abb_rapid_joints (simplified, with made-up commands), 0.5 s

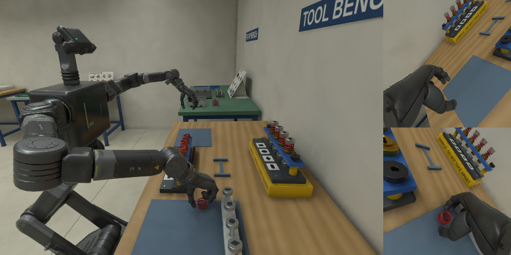R joints 89 55 -102 89 89 -38 -2, 559 -264 869, 0 0 -100, 82 57 0, 45, tips 15 17 124, 24 77 126, 6 77 125, -10 40 66, -21 39 59. L joints 130 84 -120 105 93 -59 4, 456 417 1022, 1 0 -100, -96 29 -1, 50, tips 15 -14 124, 24 -80 125, 6 -80 125, -10 -40 66, -21 -39 60. Torso joints 280. Base. Camera 591 -853 1359, -9 93 -35, 100 8 -4
T_ROB_R: MoveAbsJ [89.4,55.4,-101.9,88.5,89.4,-38.0,-1.5], v10, fine, tool0;
T_ROB_R: g_MoveTo 45.2;
T_ROB_R: Set_thumb [15.0,16.5,124.0];
T_ROB_R: Set_index [24.0,76.8,125.6];
T_ROB_R: Set_middle [6.4,76.6,125.1];
T_ROB_R: Set_ring [-9.7,40.3,66.1];
T_ROB_R: Set_little [-21.4,39.5,59.3];
T_ROB_L: MoveAbsJ [130.3,84.3,-119.7,105.3,92.9,-59.2,4.1], v10, fine, tool0;
T_ROB_L: g_MoveTo 50.4;
T_ROB_L: Set_thumb [15.4,-14.3,124.2];
T_ROB_L: Set_index [23.7,-79.7,124.8];
T_ROB_L: Set_middle [6.3,-79.7,124.8];
T_ROB_L: Set_ring [-9.8,-40.3,66.2];
T_ROB_L: Set_little [-21.4,-38.8,59.8];
Set_torso [280.4];
Set_base [0.0,0.0,0.0];

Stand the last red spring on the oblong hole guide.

T_ROB_R: g_MoveTo 13.0;
T_ROB_R: Set_thumb [15.1,26.1,124.1];
T_ROB_R: Set_index [24.0,66.2,125.7];
T_ROB_R: Set_middle [6.4,65.4,125.2];
T_ROB_R: Set_ring [-9.8,40.6,65.4];
T_ROB_R: Set_little [-21.2,39.5,59.0];
T_ROB_L: g_MoveTo 50.2;
T_ROB_L: Set_thumb [15.4,-14.0,124.2];
T_ROB_L: Set_middle [6.3,-79.8,124.7];
T_ROB_L: Set_little [-21.6,-38.8,59.6];
